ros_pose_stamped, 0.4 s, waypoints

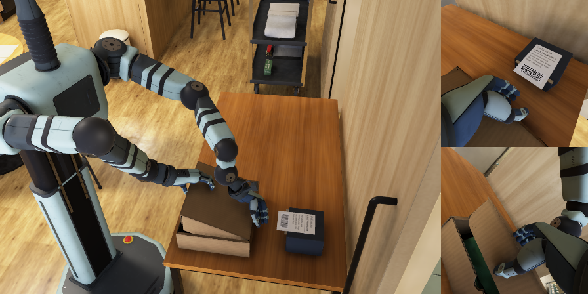R 438 115 926, 25 23 -94, 68 65 34, 67, tips 13 0 105, 17 80 105, 3 78 105, -10 79 102. L 654 126 874, 52 -44 -73, -13 -88 45, 27, tips 13 -19 104, 18 -59 105, 3 -59 105, -11 -60 102. Base. Camera 977 -616 1869, -40 65 -65, 87 50 -4
right_pose: {position: {x: 0.4381, y: 0.1155, z: 0.9265}, orientation: {x: 0.390, y: 0.904, z: 0.158, w: 0.071}}
right_gripper: {position: 0.0670}
right_thumb: {thumb_x: 0.0126, thumb_y: -0.0004, thumb_z: 0.1046}
right_index: {index_x: 0.0175, index_y: 0.0798, index_z: 0.1053}
right_middle: {middle_x: 0.0031, middle_y: 0.0785, middle_z: 0.1052}
right_ring: {ring_x: -0.0105, ring_y: 0.0791, ring_z: 0.1020}
left_pose: {position: {x: 0.6543, y: 0.1256, z: 0.8736}, orientation: {x: 0.930, y: 0.004, z: 0.278, w: 0.240}}
left_gripper: {position: 0.0270}
left_thumb: {thumb_x: 0.0130, thumb_y: -0.0195, thumb_z: 0.1044}
left_index: {index_x: 0.0178, index_y: -0.0592, index_z: 0.1055}
left_middle: {middle_x: 0.0034, middle_y: -0.0589, middle_z: 0.1050}
left_ring: {ring_x: -0.0107, ring_y: -0.0596, ring_z: 0.1021}
base: {forward: 0.0000, left: 0.0000, turn_left: 0.000}

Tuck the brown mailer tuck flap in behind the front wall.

right_pose: {position: {x: 0.4397, y: 0.1150, z: 0.9224}, orientation: {x: 0.389, y: 0.904, z: 0.161, w: 0.071}}
right_gripper: {position: 0.0511}
right_thumb: {thumb_x: 0.0106, thumb_y: 0.0066, thumb_z: 0.1046}
right_index: {index_x: 0.0175, index_y: 0.0772, index_z: 0.1052}
right_middle: {middle_x: 0.0032, middle_y: 0.0786, middle_z: 0.1053}
right_ring: {ring_x: -0.0104, ring_y: 0.0789, ring_z: 0.1023}
left_pose: {position: {x: 0.6540, y: 0.1256, z: 0.8727}, orientation: {x: 0.930, y: 0.007, z: 0.279, w: 0.240}}
left_gripper: {position: 0.0274}
left_thumb: {thumb_x: 0.0130, thumb_y: -0.0196, thumb_z: 0.1044}
left_middle: {middle_x: 0.0034, middle_y: -0.0590, middle_z: 0.1050}
left_ring: {ring_x: -0.0106, ring_y: -0.0591, ring_z: 0.1023}
base: {forward: 0.0001, left: 0.0002, turn_left: 0.000}
